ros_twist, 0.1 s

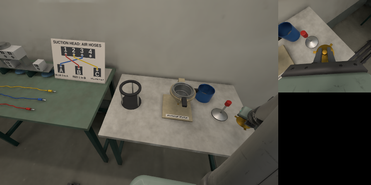R 453 -322 929, 50 -35 -79, -56 -83 0, 17. Base. Camera 12 163 1506, 68 11 -73, 16 -99 0

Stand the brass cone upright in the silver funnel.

twist: {linear: {x: 0.038, y: 0.079, z: 0.098}, angular: {x: 0.00, y: 0.02, z: 0.20}}
gripper: {position: 0.000}
cmd_vel: {linear: {x: 0.000, y: 0.000}, angular: {z: 0.00}}
